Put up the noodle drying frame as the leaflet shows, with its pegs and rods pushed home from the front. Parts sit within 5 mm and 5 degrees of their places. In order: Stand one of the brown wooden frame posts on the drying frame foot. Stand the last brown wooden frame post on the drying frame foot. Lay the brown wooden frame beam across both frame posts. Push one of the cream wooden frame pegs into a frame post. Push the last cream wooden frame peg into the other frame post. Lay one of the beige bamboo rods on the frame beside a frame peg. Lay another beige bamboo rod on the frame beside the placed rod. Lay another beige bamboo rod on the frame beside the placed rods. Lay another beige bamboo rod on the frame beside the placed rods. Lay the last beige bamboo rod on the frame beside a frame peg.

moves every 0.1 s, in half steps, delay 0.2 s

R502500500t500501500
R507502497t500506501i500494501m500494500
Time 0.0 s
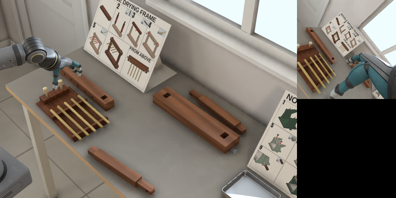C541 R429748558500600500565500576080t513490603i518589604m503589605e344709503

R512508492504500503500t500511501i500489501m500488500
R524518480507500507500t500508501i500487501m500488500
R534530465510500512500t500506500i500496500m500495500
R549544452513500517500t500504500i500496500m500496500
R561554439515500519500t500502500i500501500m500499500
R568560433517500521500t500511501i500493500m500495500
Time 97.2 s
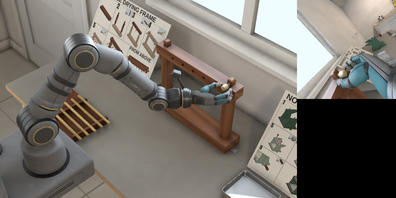C541 R558745541577503563563500423035t512515604i518563606m503563606e452692519

R458500462
R460500463
R465500468
R477498478
hold
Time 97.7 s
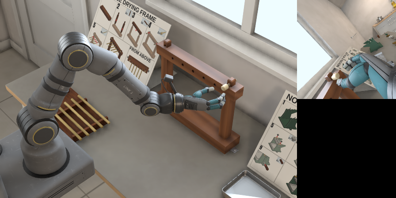C541 R551745534578503563563500422035t512515604i518563606m503563606e448688516

hold
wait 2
R489500502
R477500506
R457500517496498501500
R442500531493496505500
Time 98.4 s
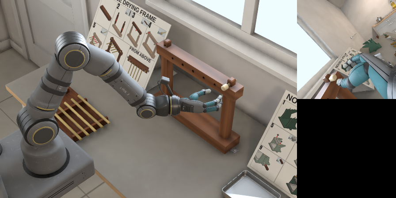C541 R548745533577503563563500422035t512515604i518563606m503563606e446687515

R424502552487494506500
R413504570484492509500
R408504586480490511500
R409504592478490510500
R410504596476490510500
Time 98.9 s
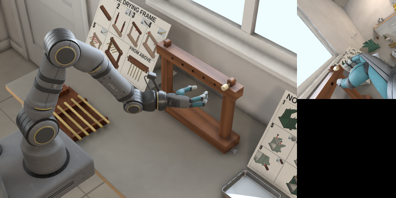C541 R535746541575510565566497425035t512515604i518563606m503563606e437683514

R412506599476490512500
R412506600476488512500
R412504600478488512500
R412502600478488512500
R414500599478488512500
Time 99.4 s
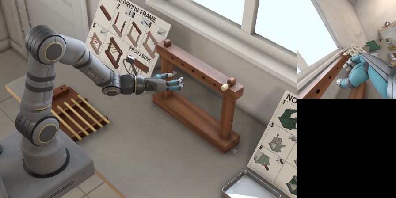C541 R516748561569527567571490431035t512515604i518563606m503563606e428680514

R412502597476488512500
R407506590473488514500
R402512576471486515500
R394518563469486517500
R388526548469484517500
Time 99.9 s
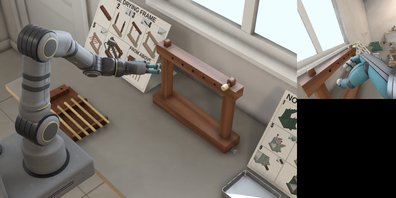C541 R498749581561544566577486438035t512515604i518563606m503563606e424680515

R382532537467484517500
R379534530464482518500
R378532528464482518500
R378530528464482520500
R378530528464484518500
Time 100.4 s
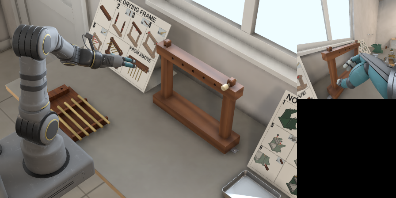C541 R474755590547565560585482451035t512515604i518563606m503563606e420679515

R377532530464484518500
R379534530464484518500
R379536532464482520500
R379538530464482520500
R379538530464482520500
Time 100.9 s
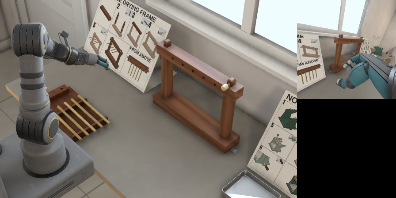C541 R448762595532583546592483465035t512515604i518563606m503563606e418681521

R380538528464484518500
R379536530464484518500
R379536530464484518500
R379534530464482518500e478542569
R381536528466482519500
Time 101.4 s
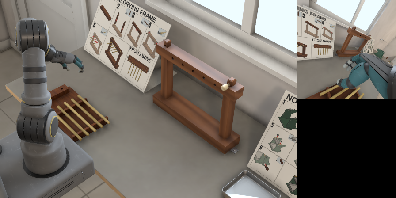C541 R423770601516595526597489480035t512515604i518563606m503563606e417687534

R392540526469484517500
R407546521473488516500
R430552516480490513500
R452554510486494510500
R475554506493496505500
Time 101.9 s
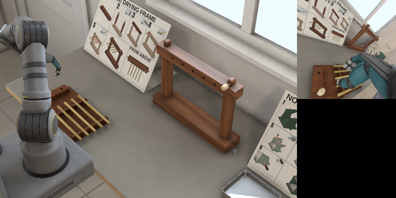C541 R400778606504600505600497492035t512515604i518563606m503563606e412697547

R489550504
R498540502
R502528500
hold
hold
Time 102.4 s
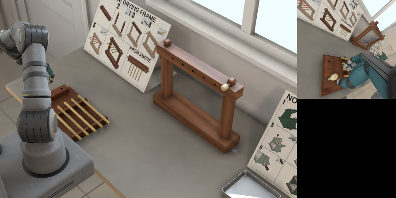C541 R395789607501600500600499495035t512515604i518563606m503563606e410703552

R502502500
hold
hold
hold
R502504498
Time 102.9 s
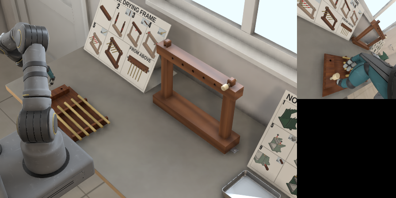C541 R395790608501600500600499495035t512515604i518563606m503563606e410703553

R502510498
R502520498
R502528498
R502532498
R502534498
R502530498
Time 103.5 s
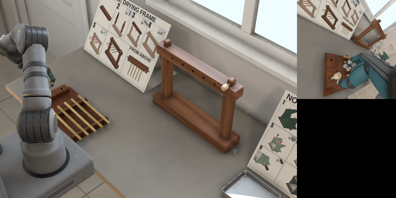C541 R395793607501600500600499495035t512515604i518563606m503563606e410705554

R502522500
R502514500
hold
hold
hold
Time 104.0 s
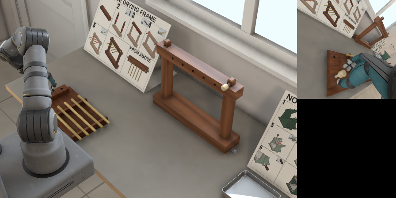C541 R395799607501600500600499495035t512515604i518563606m503563606e409708556

Rt500504500i500495500m500496500
Rt500506500i500493500m500494500
Ri500493500m500494500
Rt500505500i500493500m500494500
Rt500504500i500493500m500494500
Rt500504500i500493499m500494499
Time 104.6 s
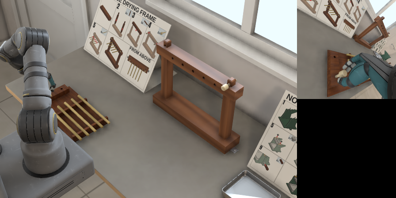C541 R395799607501600500600499495024t512520604i518556606m503558606e409708556

Rt500504500i500493499m500494499
Rt500502500m500494500
Rt500499500i500499500
Rm500495500
Rm500494500
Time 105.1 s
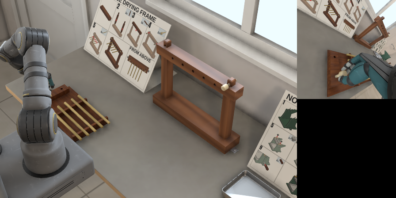C541 R395799607501600500600499495013t512523605i518549606m503549605e409708556

Rt501506499i499496499m501499499
Rt501514496i499492497m501498498
Rt502520494i499489496m501497497
Rt501516496i499491497
R502498498t501514496
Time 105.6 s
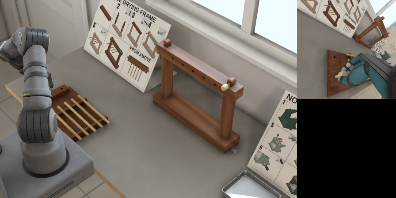C541 R395799607501600500600499495011t512524604i518548605m504546605e409708556

Ri499490496
R502496498
R500492498
R500486498
R500478498
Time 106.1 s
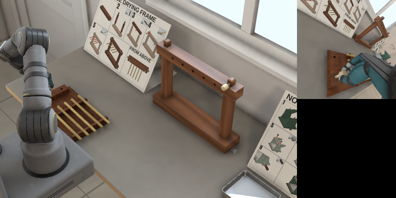C541 R395799607501600500600499495010t512524604i517549606m504547605e409707556

R502468500
R504456501
R506446501
R509436497502500500500
R519434495507502497500
